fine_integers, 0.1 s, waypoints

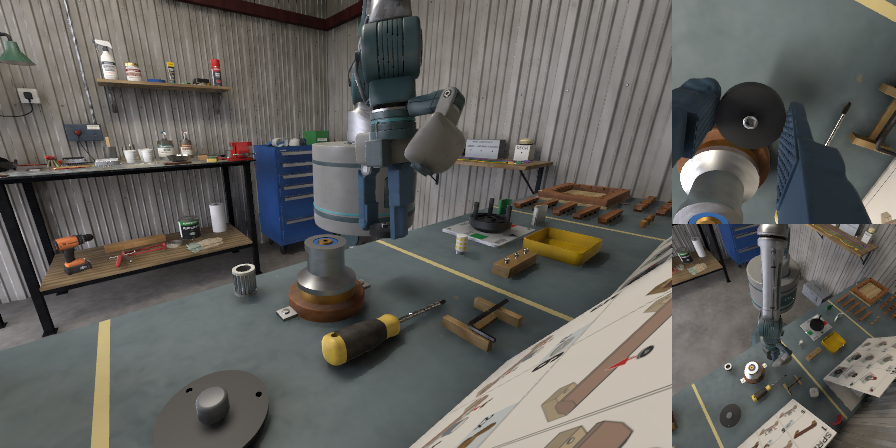R 432 -365 954, 9 0 -100, 100 2 9, 46. Base. Camera 709 -718 1103, -73 61 -30, 65 76 -1
43224,-36527,95368,21537,21933,1044,4589,0,0,0

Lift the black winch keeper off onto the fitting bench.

43547,-35504,90994,21696,21758,1078,3656,46,55,2
